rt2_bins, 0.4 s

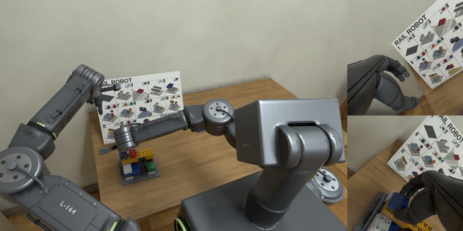R 519 188 122, 0 0 -100, 100 -10 0, 26, tips 12 19 104, 20 57 105, 5 58 105, -9 35 47, -18 35 43. L 618 240 289, 0 -1 -100, -100 0 0, 41, tips 13 -13 105, 20 -67 105, 5 -66 106, -8 -34 56, -18 -33 50. Base. Camera -57 245 789, 70 -32 -64, -38 -92 4

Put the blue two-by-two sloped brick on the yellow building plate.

0 128 124 125 128 128 126 220 128 128 128 128 128 128 128 128 128 128 128 128 128 128 128 128 128 128 128 128 128 123 128 128 128 128 128 128 128 128 128 128 128 128 128 128 128 128 128 128
